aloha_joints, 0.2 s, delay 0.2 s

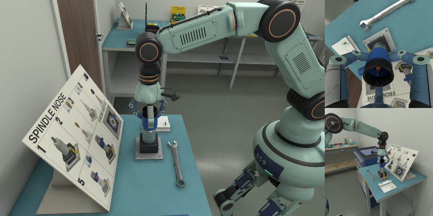R joints 15 31 72 2 71 -32, 543 -149 139, -5 0 -100, 96 28 -5, 47, tips 0 -33 137, 28 16 135, -25 15 134. Torso joints 254. Camera 735 379 553, -34 -77 -54, -93 37 7
[0.264, 0.547, 1.248, 0.029, 1.243, -0.557, 0.33, 0.000, -0.033, 0.137, 0.028, 0.016, 0.135, -0.025, 0.015, 0.134, 0.254]

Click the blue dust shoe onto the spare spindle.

[0.263, 0.563, 1.265, 0.030, 1.211, -0.558, 0.22, 0.000, -0.012, 0.126, 0.007, 0.000, 0.123, -0.007, 0.004, 0.124, 0.254]
